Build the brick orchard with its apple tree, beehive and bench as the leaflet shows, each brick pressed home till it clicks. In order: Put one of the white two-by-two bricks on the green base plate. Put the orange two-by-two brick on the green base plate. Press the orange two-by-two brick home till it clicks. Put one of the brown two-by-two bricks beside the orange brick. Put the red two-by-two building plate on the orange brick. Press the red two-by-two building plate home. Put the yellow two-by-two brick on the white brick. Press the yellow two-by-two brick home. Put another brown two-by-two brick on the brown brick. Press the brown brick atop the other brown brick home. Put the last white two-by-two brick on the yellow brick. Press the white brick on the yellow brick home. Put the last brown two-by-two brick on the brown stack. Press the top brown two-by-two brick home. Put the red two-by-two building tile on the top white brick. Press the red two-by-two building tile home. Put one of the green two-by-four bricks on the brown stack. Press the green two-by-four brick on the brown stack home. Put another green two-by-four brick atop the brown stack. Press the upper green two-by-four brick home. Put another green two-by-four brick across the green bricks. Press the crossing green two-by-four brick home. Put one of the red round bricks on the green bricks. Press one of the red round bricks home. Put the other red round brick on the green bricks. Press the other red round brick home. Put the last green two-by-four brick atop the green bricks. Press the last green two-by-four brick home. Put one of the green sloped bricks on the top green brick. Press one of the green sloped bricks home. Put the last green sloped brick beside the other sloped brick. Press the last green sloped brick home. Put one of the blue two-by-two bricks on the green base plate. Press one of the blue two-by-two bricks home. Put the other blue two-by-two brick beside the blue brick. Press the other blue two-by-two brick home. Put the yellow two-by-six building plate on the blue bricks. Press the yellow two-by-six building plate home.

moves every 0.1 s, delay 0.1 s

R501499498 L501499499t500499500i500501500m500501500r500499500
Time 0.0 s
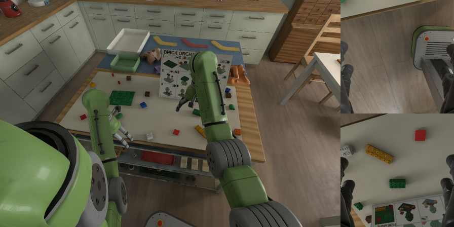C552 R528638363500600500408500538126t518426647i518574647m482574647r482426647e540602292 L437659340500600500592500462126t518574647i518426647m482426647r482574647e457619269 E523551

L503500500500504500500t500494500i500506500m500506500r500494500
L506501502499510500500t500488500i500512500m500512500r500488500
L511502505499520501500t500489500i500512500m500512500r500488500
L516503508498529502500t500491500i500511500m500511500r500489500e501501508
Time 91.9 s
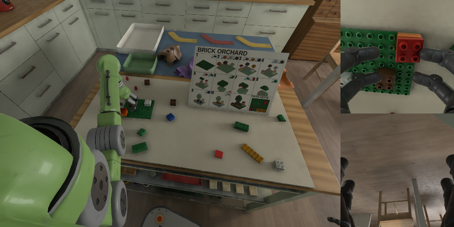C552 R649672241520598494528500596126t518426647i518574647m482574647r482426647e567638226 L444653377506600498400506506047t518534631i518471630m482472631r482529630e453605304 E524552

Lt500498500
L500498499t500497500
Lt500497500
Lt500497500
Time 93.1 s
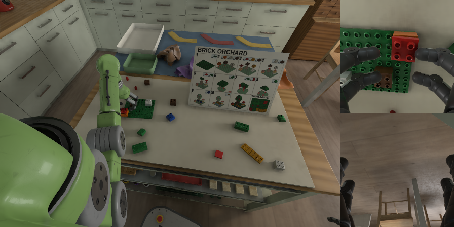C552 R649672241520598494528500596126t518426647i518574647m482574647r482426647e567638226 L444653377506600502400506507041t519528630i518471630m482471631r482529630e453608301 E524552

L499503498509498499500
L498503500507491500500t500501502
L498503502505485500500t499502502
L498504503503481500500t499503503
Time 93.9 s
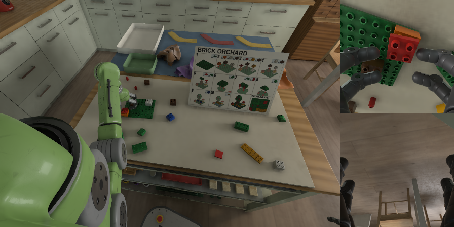C552 R649672241520598494528500596126t518426647i518574647m482574647r482426647e567638226 L442654380502599516404506472043t518530631i518471630m482471631r482529630e454611296 E524552

L495498501500481500500t501499499
L495499501500482500500
L495499502500482500500
L495500501500482500500
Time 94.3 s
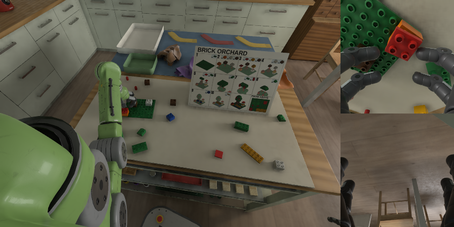C552 R649672241520598495528500596126t518426647i518574647m482574647r482426647e567638226 L440653381497599516415506447042t519529630i518471630m482471631r482529630e454610297 E524552

L495500500500481500500
L495499500501481501500
L495498500501484501500
L497496500500491500500
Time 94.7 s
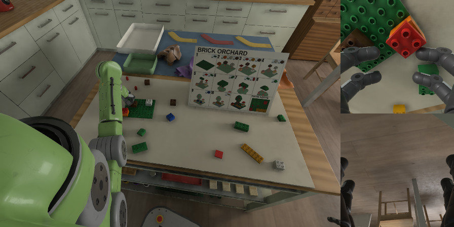C552 R649672241520598494528500596126t518426647i518574647m482574647r482426647e567638226 L438654381493599515431506428042t519529630i518471630m482471631r482529630e454609297 E524552

L499494500
L500494499
L500493499
L500489499
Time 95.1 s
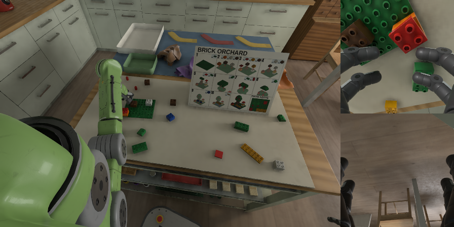C552 R649672241520598494528500596126t518426647i518574647m482574647r482426647e567638226 L437651381492599514437506423042t519529630i518471630m482471631r482529630e454607298 E524552

L500486499
L500491499
L499497499
hold
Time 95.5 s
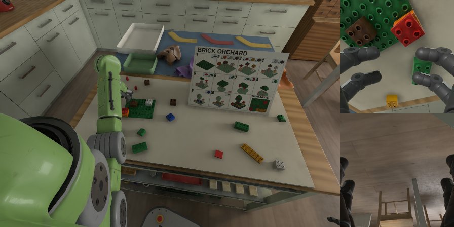C552 R649672241520598494528500596126t518426647i518574647m482574647r482426647e567638226 L437648381492599514436506423042t519529630i518471630m482471631r482529630e454606299 E524552

hold
hold
L500499499500502500500
L502499497498511499500
L504499496496522498500
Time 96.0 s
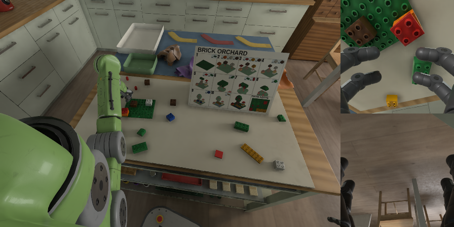C552 R649672241520598494528500596126t518426647i518574647m482574647r482426647e567638226 L437647381492599514434505425042t519529630i518471630m482471631r482529630e454605299 E524552

L505500496494531498500
L506500495493535498500
L507500495493536499500e499499509
L507500495493535500500e500500509
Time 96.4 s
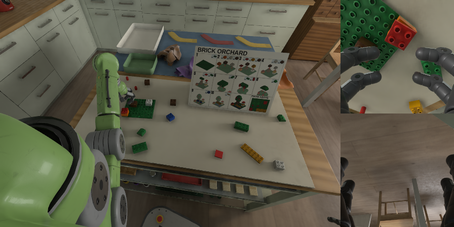C552 R649672241520598494528500596126t518426647i518574647m482574647r482426647e567638226 L440648380499600508411503455042t519529630i518471630m482471631r482529630e453604301 E524552

L505505496495527501500e501502507
Re501499500 L503510497497517501500e501506504
L501514498498508500500
L500514499
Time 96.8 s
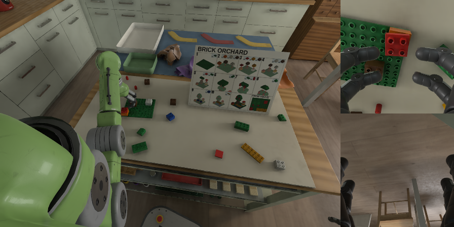C552 R649671241520598494528500596126t518426647i518574647m482574647r482426647e567637226 L442650378500600500400500495042t519529630i518471630m482471631r482529630e453606304 E524552

L500509499
Lt500497500i500503500m500503500r500497500
Lt500491500i500508500m500508500r500492500
Lt500488500i500512500m500512500r500488500
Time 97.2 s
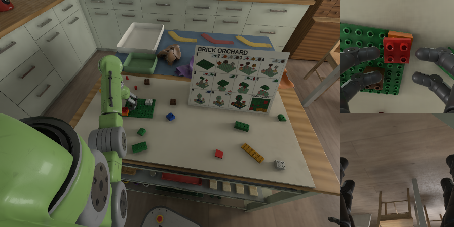C552 R649671241520598494528500596126t518426647i518574647m482574647r482426647e567638226 L442653378500600500400500496039t519527630i518473630m482472631r482528630e454607304 E524552

Li500511500m500511500r500489500
Lt500502500i500499500m500505500r500495500
Lt500505499i500502499r500500499
Lt500503499i500504498m500500499r500500499
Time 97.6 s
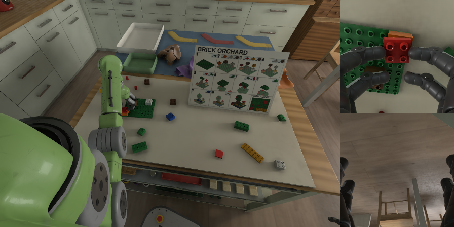C552 R649671241520598495528500596126t518426647i518574647m482574647r482426647e567638226 L442653378500600500400500496029t519522631i518478631m482483631r482517631e453607304 E524552

Lt500499499i500507498m500503499r500497499
L499500499
Lt500497499
hold
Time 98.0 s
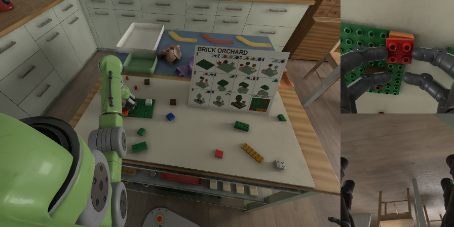C552 R649671241520598494528500596126t518426647i518574647m482574647r482426647e567638226 L442653378500600500400500496027t519524630i518481630m482485630r482515629e453607304 E524552

L500499499
L500496499
L500493499t500498500
Li500503500
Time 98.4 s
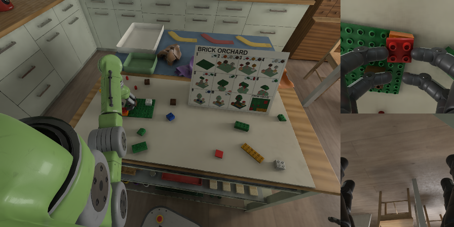C552 R649671241520598494528500596126t518426647i518574647m482574647r482426647e567638226 L442652378500600500400500496026t519523630i518482630m482486630r482514629e454606304 E524552

hold
hold
L500497499503503501500i500502499
L500495498505506501500
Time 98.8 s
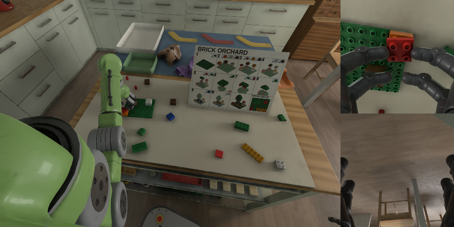C552 R649671241520598494528500596126t518426647i518574647m482574647r482426647e567638226 L442651378500600500400500496026t519523631i518482631m482486630r482514629e453606304 E524552

L501495498506509501500
L501497498506509501500
L501499498504506501500
hold
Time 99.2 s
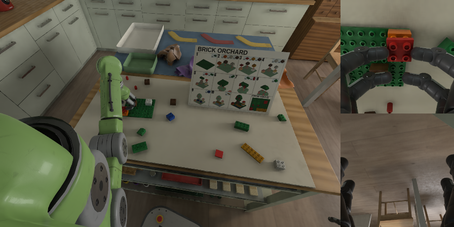C552 R649671241520598494528500596126t518426647i518574647m482574647r482426647e567638226 L443650378499600509400498508026t519523631i518482631m482486630r482514629e454609300 E524552

hold
hold
L499501499500500499500
L499503499500501498500
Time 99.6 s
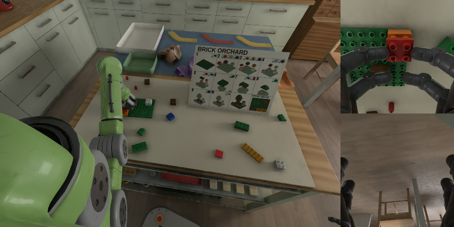C552 R649671241520598494528500596126t518426647i518574647m482574647r482426647e567638226 L443650378499600509400498509026t519523631i518482631m482486630r482514629e454610299 E524552

L499504500
L500503500
L500502499
L500502499
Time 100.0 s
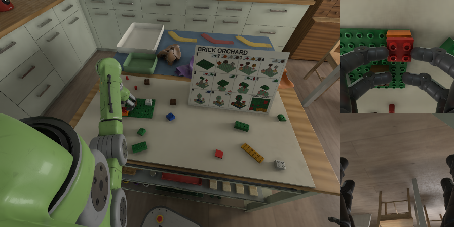C552 R649671241520598494528500596126t518426647i518574647m482574647r482426647e567638226 L443652378500600509400500510026t519523631i518482631m482486630r482514629e454611299 E524552

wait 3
Lt500499499i500501499
Lt500501500i500501500
Li500499500m500499500r500501500
Lt500502500i500498500m500498500r500502500
Lt500503500i500497500m500497500r500503500
Lt500504500i500496500m500495500r500505500
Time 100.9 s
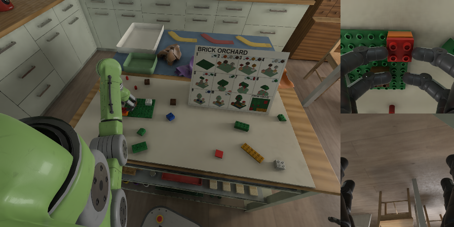C552 R649671241520598494528500596126t518426647i518574647m482574647r482426647e567638226 L443652378500600509400500510028t519525631i518481631m482485630r482516629e454611299 E524552

Lt500507502i500491500m500488501r500512501
Lt500504501m500488501r500511501
Lt500501500
hold
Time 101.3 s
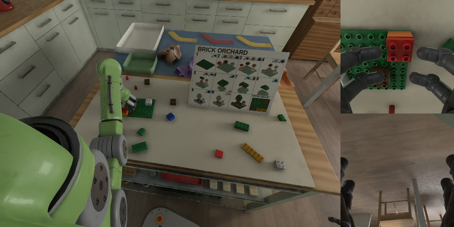C552 R649671241520598494528500596126t518426647i518574647m482574647r482426647e567638226 L442652378500600509400500510043t519530632i518472631m482473631r482527630e454611299 E524552

L500498499r500502500
L500496499
L500496499
hold
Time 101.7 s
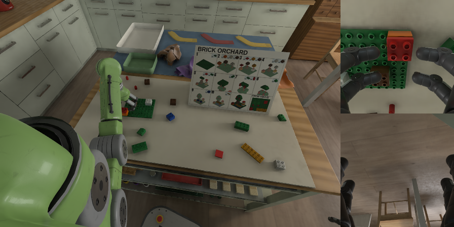C552 R649671241520598494528500596126t518426647i518574647m482574647r482426647e567638226 L443651378500600509400500510043t519530631i518471631m482471631r482529630e454610299 E524552

hold
hold
L499497499
L500495499499503500500t499496499i500503500m500503500r500498500
L503495498497521501500t499494499i500505500m500505500r500495500
